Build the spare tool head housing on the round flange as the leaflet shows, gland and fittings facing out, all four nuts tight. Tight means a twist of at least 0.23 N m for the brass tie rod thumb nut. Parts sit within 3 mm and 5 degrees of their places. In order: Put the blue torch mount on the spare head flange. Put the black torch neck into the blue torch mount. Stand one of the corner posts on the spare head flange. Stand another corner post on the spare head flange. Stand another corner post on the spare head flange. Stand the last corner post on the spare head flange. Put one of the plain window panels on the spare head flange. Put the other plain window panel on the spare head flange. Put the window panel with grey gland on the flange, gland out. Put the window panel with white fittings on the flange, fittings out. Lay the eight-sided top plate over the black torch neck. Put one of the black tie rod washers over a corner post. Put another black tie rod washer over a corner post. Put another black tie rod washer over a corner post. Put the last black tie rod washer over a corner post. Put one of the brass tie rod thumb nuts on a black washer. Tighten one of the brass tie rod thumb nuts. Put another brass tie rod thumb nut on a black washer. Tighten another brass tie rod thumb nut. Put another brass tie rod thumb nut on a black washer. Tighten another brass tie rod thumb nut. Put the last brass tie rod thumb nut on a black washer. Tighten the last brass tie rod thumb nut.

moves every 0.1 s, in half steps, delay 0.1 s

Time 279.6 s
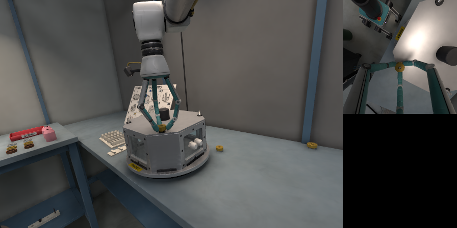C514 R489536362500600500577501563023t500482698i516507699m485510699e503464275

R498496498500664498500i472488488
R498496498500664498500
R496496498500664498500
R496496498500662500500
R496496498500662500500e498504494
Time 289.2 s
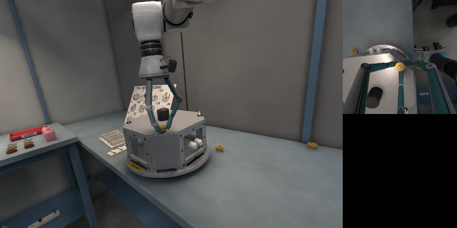C514 R488536363500600500401500486023t500481698i518507699m489511698e502469275

R498496498500532498500
R498496500500532498500t501523492i464492486m520470487
R498496502500546500500t501523492i466493486m521468486
R498496504500564500500e500498498
R498496504500578500500t501523492i466495486m520466485
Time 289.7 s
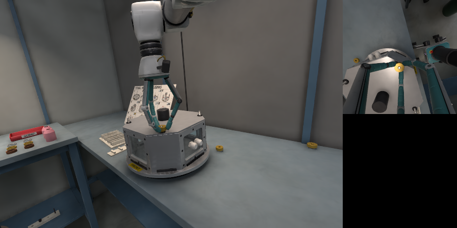C514 R488536362500600500400500508022t500481698i515505698m487512699e502469275

R498496504500582500500t501523492i465497487m519465485
R498496504500570500500
R498496504500554500500t501523492i464501487m516463485
R498496502500542498500t501523492i464503487
R500494506502536498500t501524491i465505487m516462485
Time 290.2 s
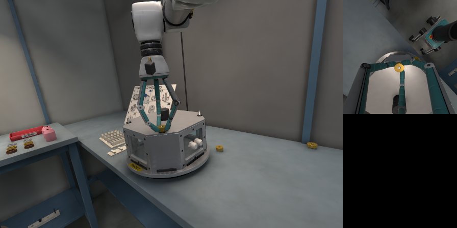C514 R488536362500600499414500551021t500481698i514501698m490515698e502469275

R502496508502532498500t501524492i467507488
R504494508502534500500
R504494508502548500500t501523492i466507488
R502494508502562500500
R502494508502562498500t501522492
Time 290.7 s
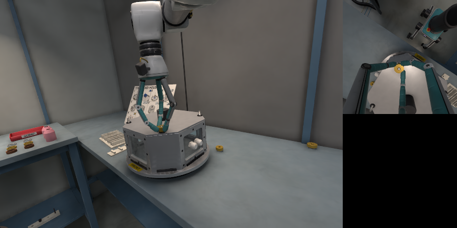C514 R488536362500600500428500570020t500483698i513500697m492517698e502470275

R502494508502552498500t501522492
R502494508500540498500t501522492
R502494510502534498500t502522492i467510489
R506494510502532498500t502520493
R508492510502530498500t502520493i470512490
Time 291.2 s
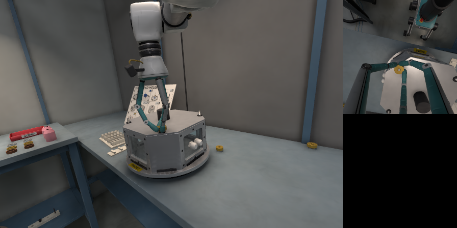C514 R487536361500600499455501589017t500485697i510496696m496518697e502471275

Rt502521492
Rt500520493i476497490m517473489
hold
R506492508
hold
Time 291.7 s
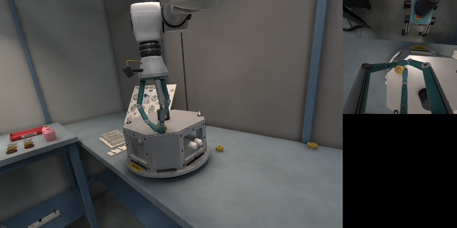C514 R487536362500600499467501594018t500485697i510493696m504517695e502471276

hold
R504492508502500500500t500517494i482496492m510483492
R504490508t500505498i496504498m498491498
R504486508t500492501i512513503m480501504
R504484506t500487502i517517504m473505506
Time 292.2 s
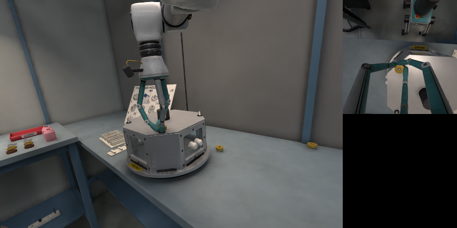C514 R488536362500600499468501595019t500484698i511491695m506516694e502471276

R502478504t500488502i516518504m471505506
R498480500i505513501m480497502
R496480498t500499500i499507500m493494500
R496482500t500501500i497503500m500495500
hold
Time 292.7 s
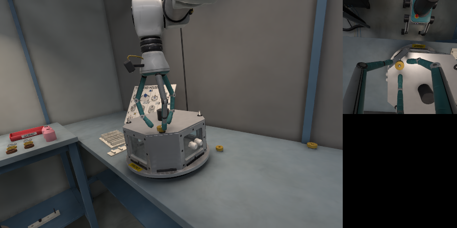C514 R489533363500600500468500595048t500470700i526515699m473515700e502470276

hold
hold
R496496500
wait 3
R496500498
R498506498
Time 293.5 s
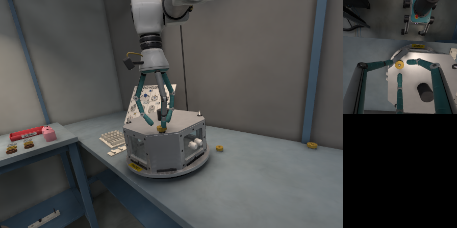C514 R488532363500600500467500595046t500471700i525515699m475514700e502470276

R498514498e500496488
R498520498e498502492
R496520500e498504494
Re498504492
R496506500
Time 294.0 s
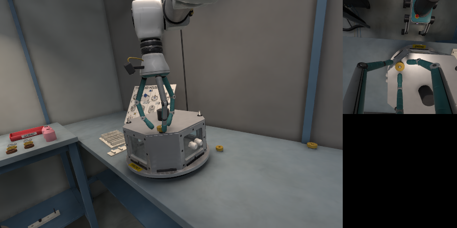C514 R488535362500600500467500595046t500471700i525515699m475514700e502470275

hold
hold
hold
R498498502500492498500t500501500i499499500m502499500
R498500502500478498500t500508498i491495498m510494497
R496500502500440500500t500502500i498499500m502499500
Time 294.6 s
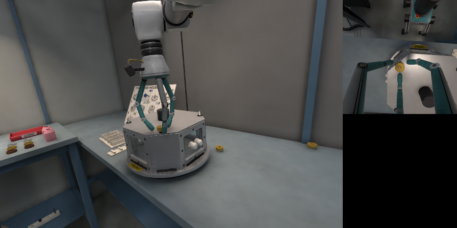C514 R488536362500600500466500594043t500472700i525514699m476514700e502470275

R496500502500402500500t500505499i494497499m506497499
R496498500500370500500t500499501i502501501m497502501
R496498500500356500500
R496496498500350498500
R496496498500356498500t500499500
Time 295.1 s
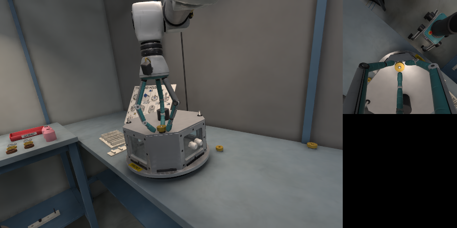C514 R488536363500600500413500550037t500475699i521513699m479512699e502470275

R498496500500392498500
hold
hold
R496498500
hold
